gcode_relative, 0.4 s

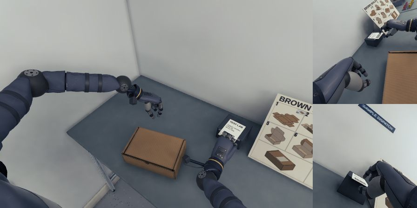R 663 -251 938, 82 -7 -57, 56 -14 82, 15, tips 15 26 125, 16 68 126, 6 44 74, -10 41 66, -21 39 60. L 632 64 985, -9 -14 -99, -71 70 -3, 1, tips 15 -35 125, 16 -59 125, 6 -44 74, -10 -40 66, -21 -39 60. Base. Camera 114 -277 1655, 61 39 -69, 47 -88 -9

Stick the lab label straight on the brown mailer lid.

T1 G91 G1 X23.8 Y-5.4 Z-4.8 A0.0 B0.0 C0.0 S14.4
T2 G91 G1 X0.0 Y0.0 Z0.0 A0.0 B0.0 C0.0 S1.2
